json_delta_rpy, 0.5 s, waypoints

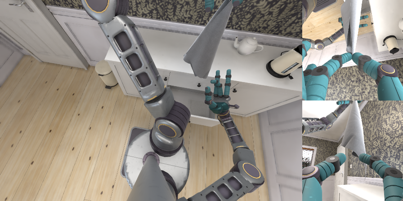R 267 506 1041, -65 33 68, 46 89 0, 36, tips 0 -33 232, 37 164 206, 0 30 234, -37 164 206. L 129 601 1526, 46 -19 -87, 38 93 0, 0, tips 0 13 232, 37 -124 232, 0 -14 236, -37 -124 232. Camera -39 62 1738, -7 36 -93, 98 19 0

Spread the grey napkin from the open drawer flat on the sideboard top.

{"right": {"position": {"x": -7.6, "y": -0.4, "z": 2.2}, "thumb": {"thumb_x": 0.0, "thumb_y": 0.0, "thumb_z": 0.1}, "index": {"index_x": 0.0, "index_y": -0.2, "index_z": -0.6}, "middle": {"middle_x": 0.0, "middle_y": -0.1, "middle_z": 0.1}, "ring": {"ring_x": 0.0, "ring_y": -0.2, "ring_z": -0.6}}, "left": {"position": {"x": 0.0, "y": -4.3, "z": 13.8}, "rotation": {"roll": -0.2, "pitch": 0.1, "yaw": 4.2}, "thumb": {"thumb_x": 0.0, "thumb_y": -12.7, "thumb_z": -5.3}, "middle": {"middle_x": 0.0, "middle_y": 21.5, "middle_z": -9.3}}}
